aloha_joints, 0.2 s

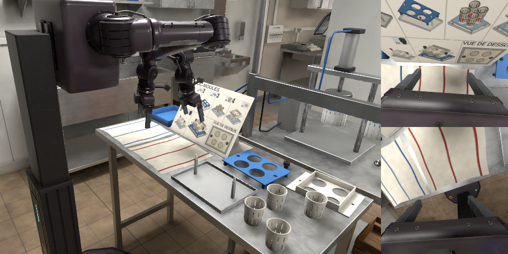R joints 94 19 -112 126 -62 -12 31, 289 0 1048, 1 17 -99, -31 -94 -16, 110. L joints 85 5 -106 76 -66 -18 -21, 542 -32 1016, 31 -1 -95, -4 -100 0, 110. Torso joints 910. Base. Camera -328 -989 1501, 61 69 -39, 76 -65 4
[1.479, 0.084, -1.858, 1.327, -1.151, -0.317, -0.373, 1.00, 1.634, 0.335, -1.948, 2.201, -1.080, -0.211, 0.540, 1.00, 0.910, 0.000, 0.000, 0.000]

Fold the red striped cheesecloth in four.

[1.478, 0.084, -1.859, 1.326, -1.150, -0.318, -0.373, 1.00, 1.693, 0.290, -1.996, 2.217, -1.083, -0.214, 0.512, 1.00, 0.911, 0.000, 0.000, 0.000]
